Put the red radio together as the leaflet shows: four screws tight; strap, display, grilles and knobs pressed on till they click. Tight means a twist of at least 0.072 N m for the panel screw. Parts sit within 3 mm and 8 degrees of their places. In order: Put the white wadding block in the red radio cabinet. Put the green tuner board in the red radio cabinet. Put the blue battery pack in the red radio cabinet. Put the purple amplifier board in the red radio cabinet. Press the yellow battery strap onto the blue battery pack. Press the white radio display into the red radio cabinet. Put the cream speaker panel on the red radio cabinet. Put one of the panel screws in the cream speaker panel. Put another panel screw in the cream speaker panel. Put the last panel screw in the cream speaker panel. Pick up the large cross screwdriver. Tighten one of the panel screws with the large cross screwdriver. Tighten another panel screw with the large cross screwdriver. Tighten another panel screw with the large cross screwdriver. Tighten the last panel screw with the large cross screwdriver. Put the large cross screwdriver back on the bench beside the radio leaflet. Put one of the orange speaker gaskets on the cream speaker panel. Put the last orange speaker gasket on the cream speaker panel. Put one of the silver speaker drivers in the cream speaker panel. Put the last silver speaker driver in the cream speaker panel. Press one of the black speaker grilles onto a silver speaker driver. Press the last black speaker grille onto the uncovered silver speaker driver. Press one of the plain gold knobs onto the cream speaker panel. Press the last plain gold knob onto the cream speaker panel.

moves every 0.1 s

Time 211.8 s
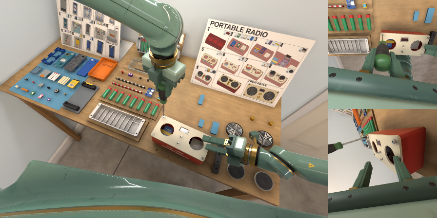C558 R538637299419543541538590480049e630569245 L501601331500600501580500440029e439512320

L499507499500501500500
L500506500500508500500
L500503500500518501500
L500503501500532501500
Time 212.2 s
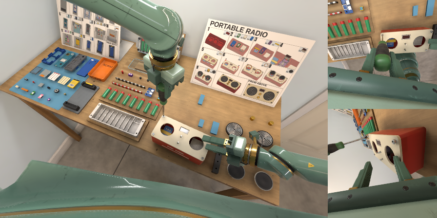C558 R538637299419543541538590480049e629569245 L501603331500600501566501425029e438514321

L500503501500544500500
L499503501500550500500
L500503501500551500500
L500503501500551500500
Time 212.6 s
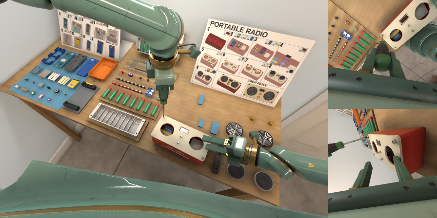C558 R538637299419543541538590480049e630569245 L501603331500600500498500400029e435521322

L500503501500551500500
L500503501500551500500
L501503501500551500500
L501503501500551500500
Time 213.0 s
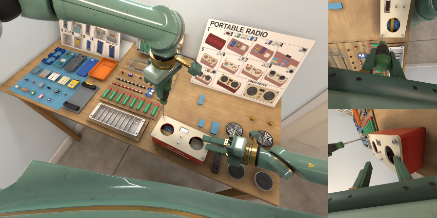C558 R538637299419543541538590480049e630569245 L501603331500600500429500430029e433528323

L501503501500551500500
L501503500500551500500e495512500
L501503500501551499500
L501503500501551499500
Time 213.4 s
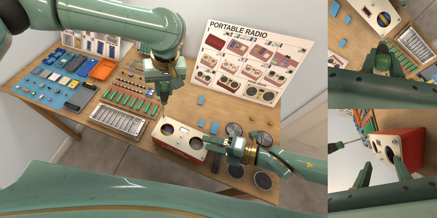C558 R538638299419543541538590480049e629569245 L501604332499600501400499499029e432534324

L501503501500552499500
L501503501500551499500
L501503501500550499500
L501503500501552499500
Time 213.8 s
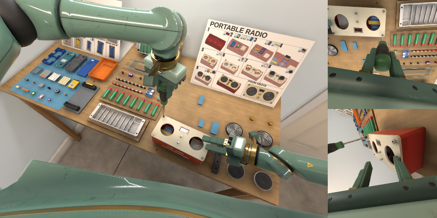C558 R538638299419543541538590480049e629569245 L501604331499600500427499569029e431540324

L501502500501548499500
L501497501500530499500
L501493501500507499500
L501493500501480499500
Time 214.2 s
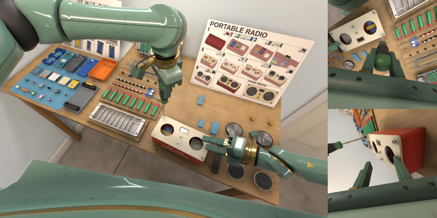C558 R538638299419543541538590480049e629569245 L501602331500600500451500587029e430542323

L500497500500458499500
L500499500500449500500
L500499500500448500500
L500499500500448500500
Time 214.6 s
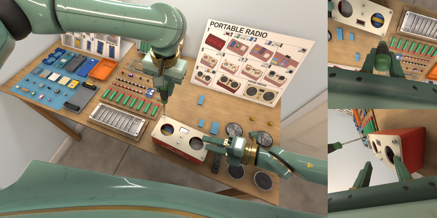C558 R538638299419543541538590480049e629569245 L501601331500600501404500529029e431536324

L499500500500448500500
L499500500500447500500
L500499500500448500500
L500499500500447500500
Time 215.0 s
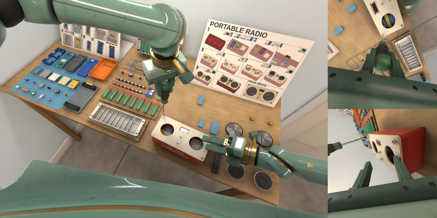C558 R538638299419543541538590480049e629569245 L501601331500600501413500451029e432530324

L500500500500447500500e506483499
L499500500500448500500
L499499500500448500500
L500499500500447499500
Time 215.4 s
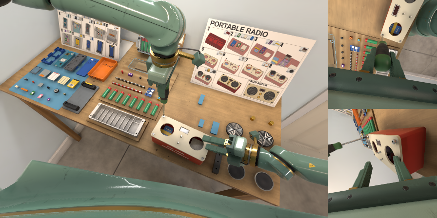C558 R538637298419543541538590480049e630569245 L501600331500600501475501403029e434522323

L500500500500447499500e507480496
Re499499502 L500500500500448500500
L500499500500448500500
L500499500500448500500
